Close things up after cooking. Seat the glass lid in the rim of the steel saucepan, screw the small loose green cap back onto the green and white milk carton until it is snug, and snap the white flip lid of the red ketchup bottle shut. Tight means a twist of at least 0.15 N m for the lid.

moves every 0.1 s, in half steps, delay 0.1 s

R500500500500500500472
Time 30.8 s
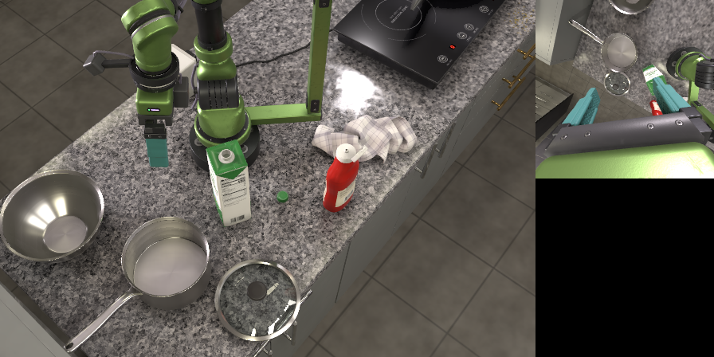C558 R456693390491599490496509600094e470665467

R504508498499496502500
R509520494496492502500
R517540485492482505500
R527560477487472509500
R536576471485466512500
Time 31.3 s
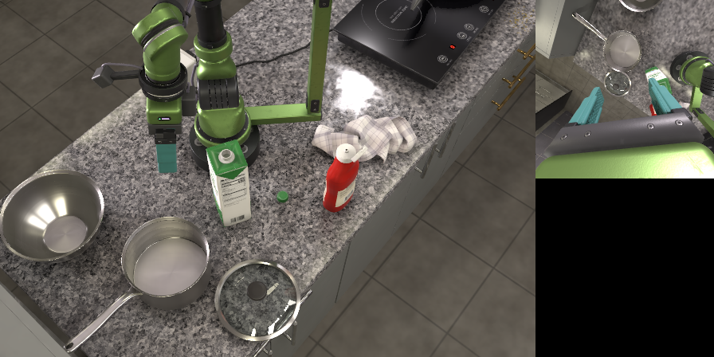C558 R460701387489598484483514598066e470665471

R539584468484462511500
R541588467482460512500
R541588467483460515500
R541588467484460518500
R541588467484462518500
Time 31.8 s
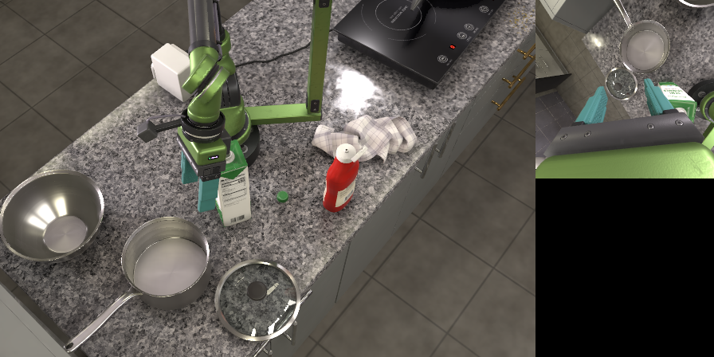C558 R470722379486593467451522584066e468666475

R541588467484462521500
R539588466484462521500
R539588466485464524500
R541588467485464524500
R538584467485466524500
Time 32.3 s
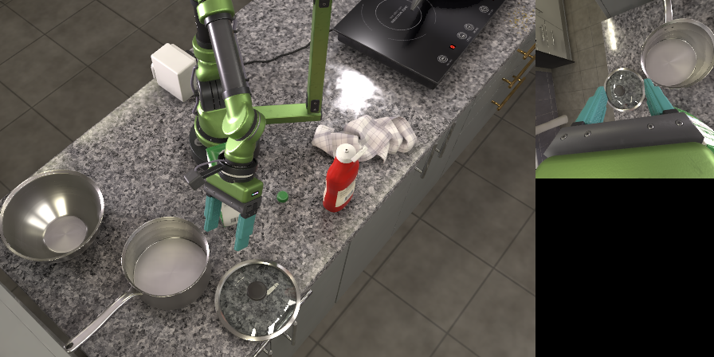C558 R480746370482584449422519559066e470665469

R534576470487470525500
R535570472489474524500
R533568474489474521500
R533566474489474521500
R527552480489480517500
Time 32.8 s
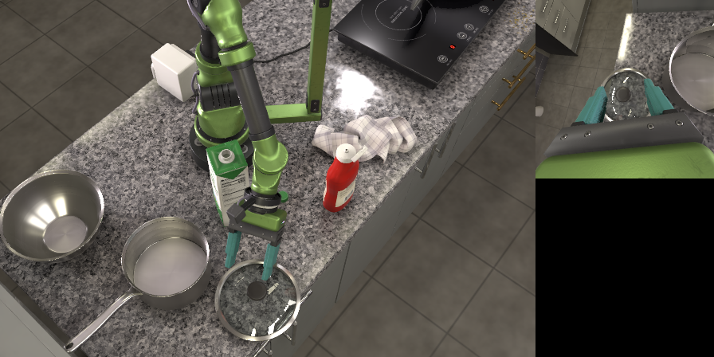C558 R490766363481574435406506534066e476665449

R520534484492486512500
R508518491
R502506497499498502500
hold
hold
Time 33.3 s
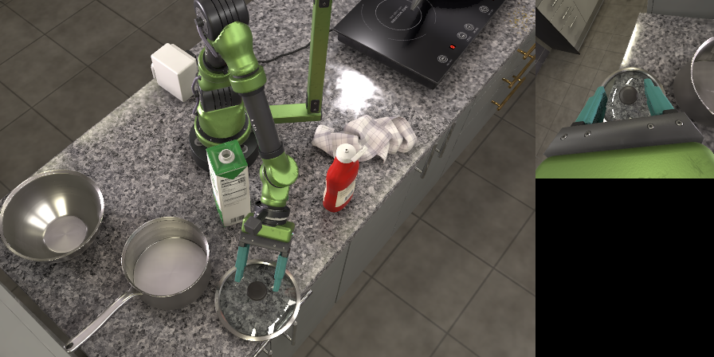C558 R493773360481570431403500526066e480668437

hold
R498512499
R498526496
R495544492
R495552490498500499460
R495546492498500499460
R498532496500500500460
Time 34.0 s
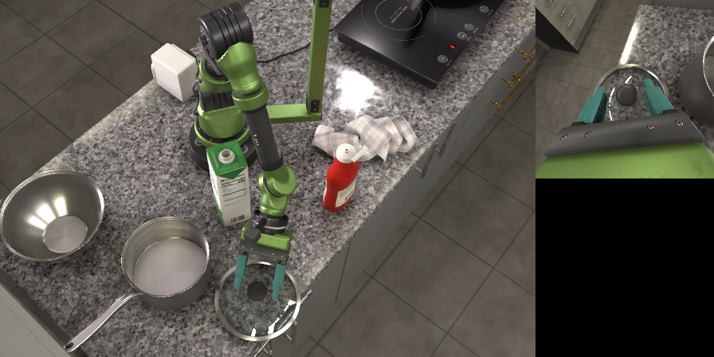C558 R492782359482569430403500526066e483673425

R499516497500500500460
R501506498500500500460
R500502500500500500490
R500502500500500500490
R500502500500500500490
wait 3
R500488500
R500468500500498500500
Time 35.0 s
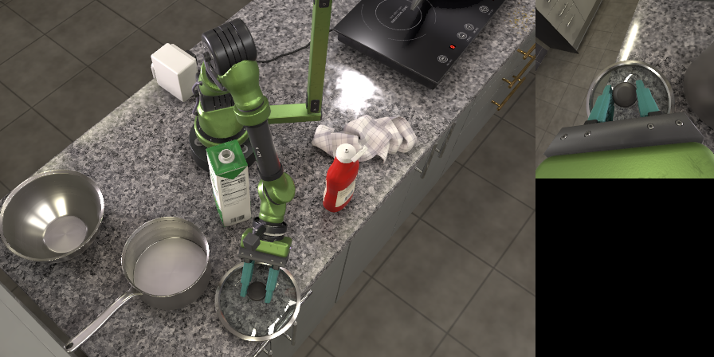C558 R492785358481569430403500526040e484674423

R501434498500496500500
R500410500500494500500
R498398499500494500500
R491400499500492500500
R472420499499488502500
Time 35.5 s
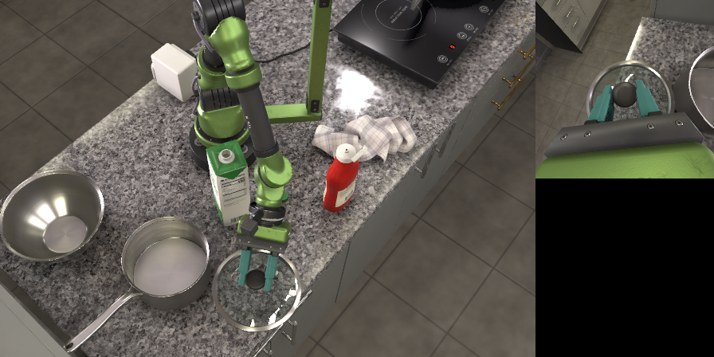C558 R492768358484570430403500522040e478667441

R451446499497484501500
R445472500500484500500
R448490502500486500500
R451498502499488502500
R453500503499488502500
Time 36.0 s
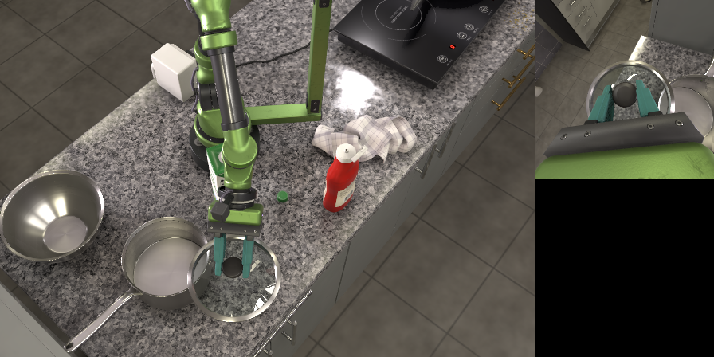C558 R479755358494570428400500508040e473664458

R459498505500490500500
R467500507500492500500e478500508
R470500509497494501500e469500508
R474502511497492501500e460502510
R471502512498492499500e457504511
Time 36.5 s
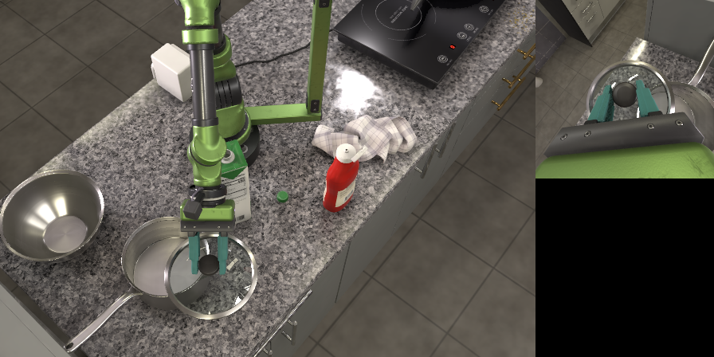C558 R471755360499570428400499500040e469664460

R470502509498494499500e459504512
R470502509500494500500e461506513
R456500524500488500500
R431500544500482500500
R424506551500480500500
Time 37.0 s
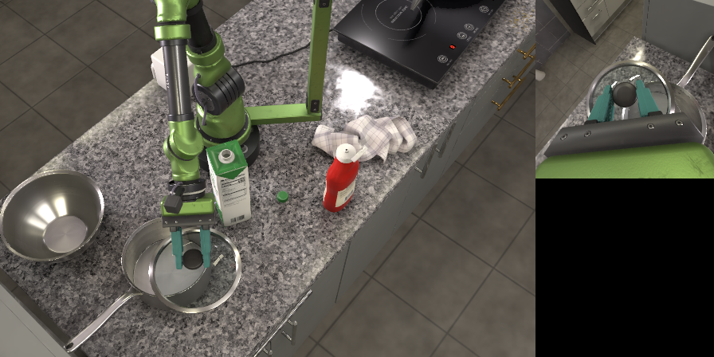C558 R462755364505569428400500492040e456666465

R433510545500482500500
R454512530500486500500
R476510515500492500500
R491506506
hold
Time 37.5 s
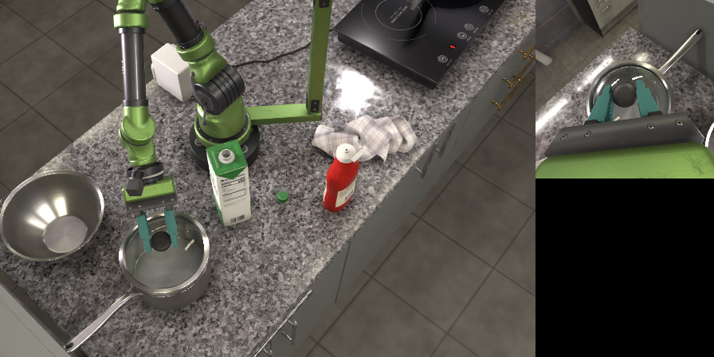C558 R447758373516569430403501478040e441673477

hold
R500500500
R500506500
R500514500e489502491
R500520500e484504487
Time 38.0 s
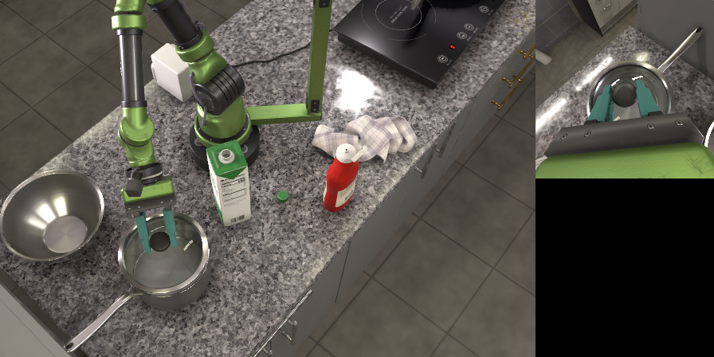C558 R447759374516569430402500478040e440673477

R500520500
R502516501
R502510501
R500506500
R499502502
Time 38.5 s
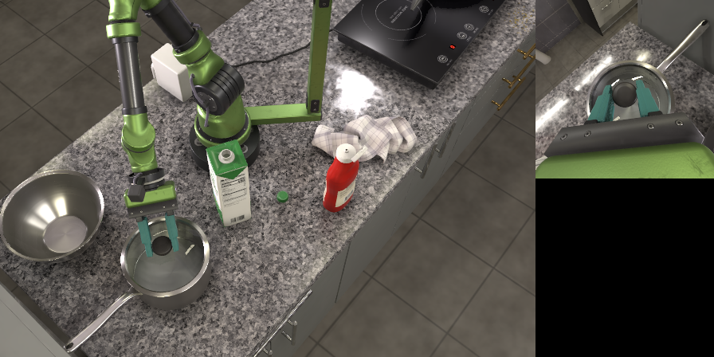C558 R447764374516569430403500478040e436675475

hold
hold
R500504500502498501516
hold
hold
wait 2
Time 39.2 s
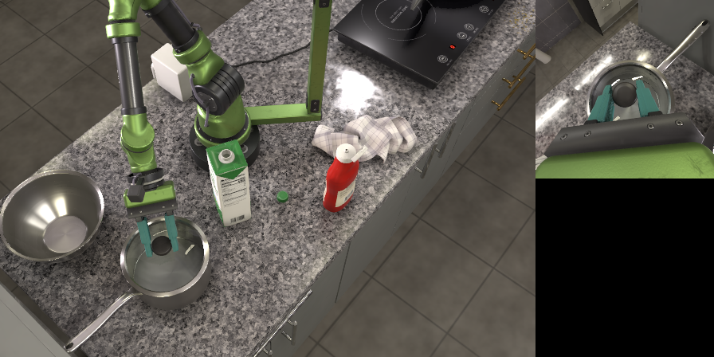C558 R447764374517569430403500477042e436675475

R500500500500500500500
R500500500
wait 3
R499484502501498503500
R500468504501494506500e558474506
R504452505504488512500e589464505
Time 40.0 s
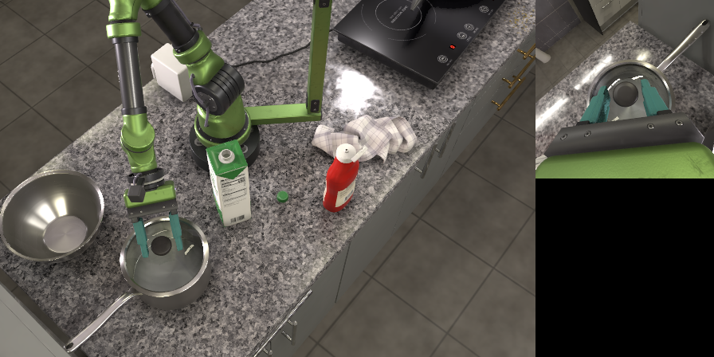C558 R447763374516570430403499477056e437674475

R512448503508480522490
R531468496515466531500
R550494485519452541500
R563516476521442545500
R569528473523436546500
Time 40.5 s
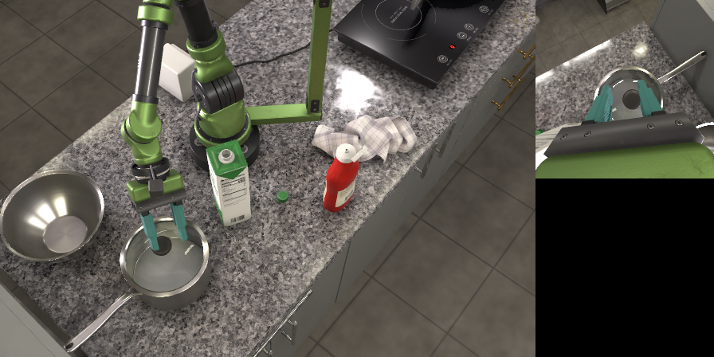C558 R453754373515580442414481452046e459666471

R571532475526432545500
R571532482526430541500
R571532501528428535500
R572532525528426530500
R571530548530424524500
